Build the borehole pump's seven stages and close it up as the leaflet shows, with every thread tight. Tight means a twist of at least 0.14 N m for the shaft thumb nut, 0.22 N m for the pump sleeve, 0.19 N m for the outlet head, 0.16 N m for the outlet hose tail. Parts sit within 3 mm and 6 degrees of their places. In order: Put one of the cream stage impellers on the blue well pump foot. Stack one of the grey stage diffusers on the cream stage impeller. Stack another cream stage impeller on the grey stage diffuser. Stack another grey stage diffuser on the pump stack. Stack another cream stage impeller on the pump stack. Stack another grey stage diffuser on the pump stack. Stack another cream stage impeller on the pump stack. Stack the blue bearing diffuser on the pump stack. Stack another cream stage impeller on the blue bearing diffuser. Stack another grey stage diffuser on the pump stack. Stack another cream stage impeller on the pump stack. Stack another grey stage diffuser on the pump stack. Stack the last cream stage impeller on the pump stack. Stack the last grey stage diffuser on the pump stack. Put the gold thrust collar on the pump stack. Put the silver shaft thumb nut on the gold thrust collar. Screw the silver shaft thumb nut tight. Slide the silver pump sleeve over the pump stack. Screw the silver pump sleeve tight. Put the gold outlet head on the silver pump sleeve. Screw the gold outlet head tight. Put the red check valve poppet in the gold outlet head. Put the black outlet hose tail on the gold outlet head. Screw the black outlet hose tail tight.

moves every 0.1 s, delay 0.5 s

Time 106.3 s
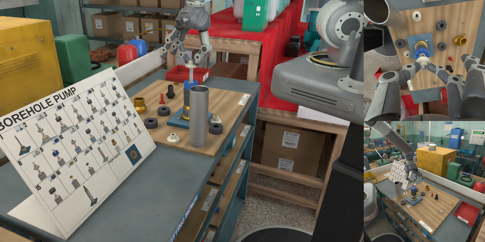C528 R508573503494600505419492558015t500478675i530597675m500516678r470597675e578442458

R500509500
R500505500
hold
hold
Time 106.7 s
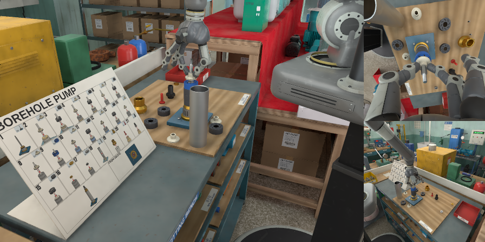C528 R508584503494600505419492558015t500478676i530597675m500516678r470597675e570445461

R500501500500499500500t500502500m500496499
Rt500499500m500499500
Rt500498500m500502500
R499501499t500497500m500503500
R495499492t500496500m500504500e497500493
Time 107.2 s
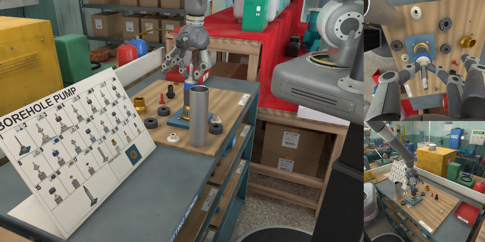C528 R508587503493600505419492558015t500478675i530597675m500516678r470597675e568446462

R489496486500502500500t500499500m500501500
R482500488500507500500t500494500i500509495m500509500r500509495
R479507495500514500500t500497500i500518490m500506500r500518490
R479514504499525499500t500493500i500520488m500510500r500520488
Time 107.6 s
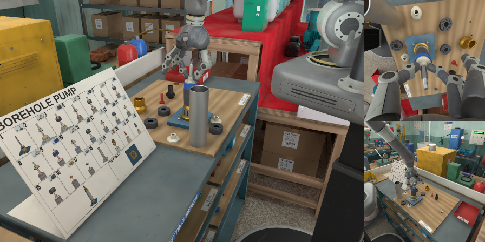C528 R508587503493600505418491557017t500477676i530597675m500517678r470597675e568446462

R481519511499534499500t500497500i500516489m500504500r500516489
R481525517499537500500t500493500i500510492m500508500r500510492
R481529522500537500500t500496500i500507494m500504500r500506495
R481530525500537500500t500492500m500508500r500504497
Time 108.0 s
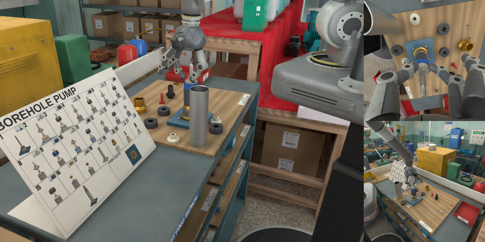C528 R504586498494600506421492561024t500474676i530599674m500521678r470599674e565447459

R481529524499538501500t500496500m500504500
R483528521499538501500t500492500m500508500r500501499
R485528519500535501500t500496500m500503500
R487529516501526501500t500494500m500505500
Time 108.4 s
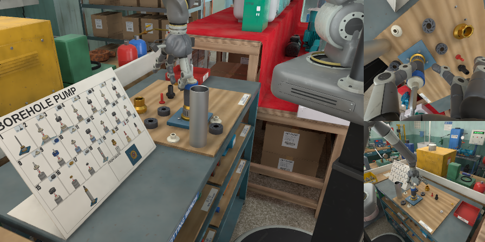C528 R496593501498600506451493587037t500469676i530619662m500529678r470619662e551455458

R489528513500517501500
R494522509500508501500m500503500
R498516505
R500508501
